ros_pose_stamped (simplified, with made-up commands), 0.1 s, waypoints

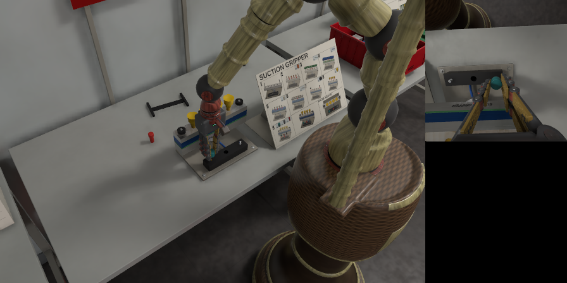R 415 260 93, 0 0 -100, 14 99 0, 26. Base. Camera -195 831 1018, 50 -48 -72, -70 -72 -1
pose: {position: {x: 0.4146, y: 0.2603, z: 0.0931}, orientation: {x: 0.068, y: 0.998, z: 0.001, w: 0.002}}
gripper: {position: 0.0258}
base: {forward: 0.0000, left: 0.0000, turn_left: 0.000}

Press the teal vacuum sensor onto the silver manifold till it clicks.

pose: {position: {x: 0.4148, y: 0.2587, z: 0.0849}, orientation: {x: 0.071, y: 0.997, z: 0.001, w: 0.001}}
gripper: {position: 0.0158}
base: {forward: 0.0000, left: -0.0005, turn_left: 0.000}
